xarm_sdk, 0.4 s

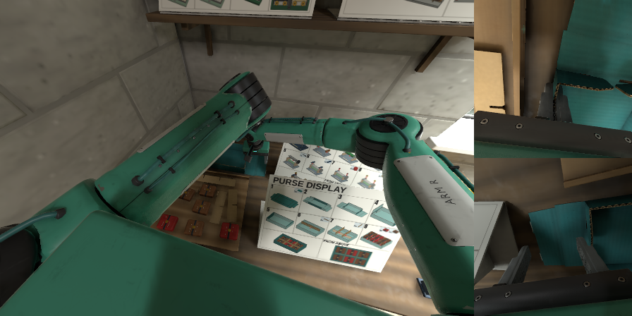R 639 76 937, 15 -12 -98, -7 99 -14, 70. L 579 347 880, 7 0 -100, 100 7 7, 2. Base. Head 17 49. Camera 132 24 1527, 63 19 -75, 29 -96 0
right.set_servo_cartesian([639.1, 76.1, 937.5, -172.1, 7.8, -175.1])
right.set_gripper_position(540)
left.set_servo_cartesian([579.1, 347.3, 879.5, 176.2, 0.0, 93.7])
left.set_gripper_position(16)
base.move(0.0, 0.0, 0.0)
head.move(17.1, 48.6)

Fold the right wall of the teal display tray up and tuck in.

right.set_servo_cartesian([617.9, 55.0, 892.3, -167.3, 3.1, -175.5])
left.set_servo_cartesian([579.3, 347.4, 884.2, 176.3, 0.0, 93.7])
left.set_gripper_position(0)
head.move(17.3, 48.6)
